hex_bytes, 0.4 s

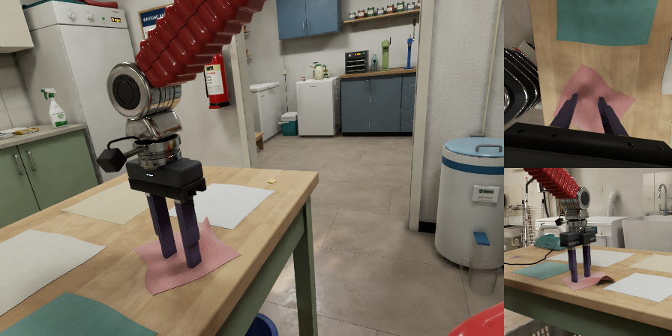R -153 288 448, 0 100 0, -82 0 57, 51. Camera 1163, -3 32 95, 99 11 0

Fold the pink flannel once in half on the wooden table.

8057FA6E1800800800709
